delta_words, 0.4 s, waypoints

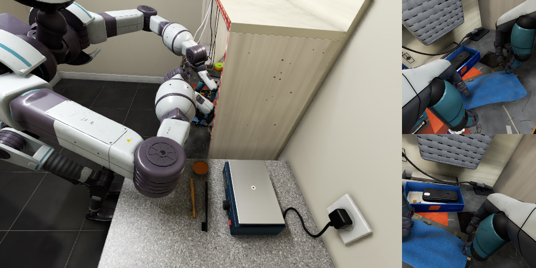R 60 598 715, 8 98 20, 88 3 -47, 11, tips 21 36 153, 23 80 155, 9 54 93. L 59 601 864, -19 97 -17, -90 -11 42, 23, tips 21 -28 153, 22 -88 155, 9 -54 93. Camera 647, 5 70 71, 100 -8 0

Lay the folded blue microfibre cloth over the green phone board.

R left 4 down 12 away 3 tipaway 0t500500500i500500500m500500500 L down 1 tipaway 0 open 1t500500500i499498499m500500500
